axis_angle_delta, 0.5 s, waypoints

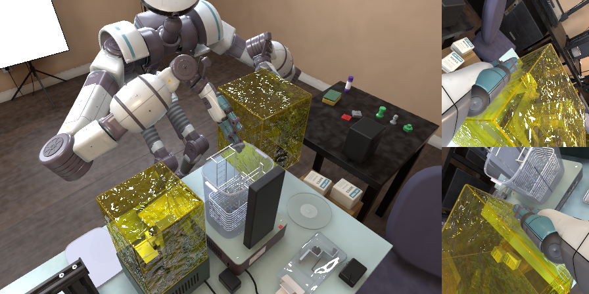R 631 -38 299, 37 87 -33, 55 -49 -68, 35, tips 71 129 92, 37 178 119, 6 190 125. L 634 35 304, 33 -91 -24, -77 -40 49, 35, tips 72 -128 92, 38 -177 119, 7 -190 126. Camera 1219 -683 934, -55 49 -68, 66 75 1

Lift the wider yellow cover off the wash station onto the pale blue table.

right position: -0.9 1.1 -8.2; rotation: 0.40 -0.18 0.90 3.0; gripper: 2.0; thumb: 0.1 -0.1 0.1; index: 0.0 -0.6 0.6; middle: 0.4 -1.4 1.4
left position: -1.1 -1.2 -8.4; rotation: -0.33 0.06 -0.94 3.3; gripper: 2.1; thumb: 0.1 0.0 0.0; index: -0.1 0.5 0.7; middle: 0.0 1.6 1.5
